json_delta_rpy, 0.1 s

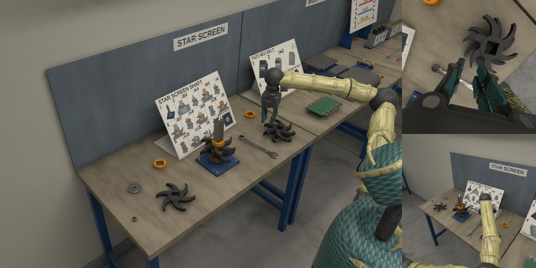R 597 -568 124, 0 -5 -100, -100 0 0, 28. Base. Camera 212 806 1062, 39 -70 -60, -87 -49 0

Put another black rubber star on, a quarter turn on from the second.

{"arm": {"position": {"x": -2.4, "y": -3.8, "z": -10.3}, "rotation": {"roll": 0.7, "pitch": 0.0, "yaw": 0.3}}}
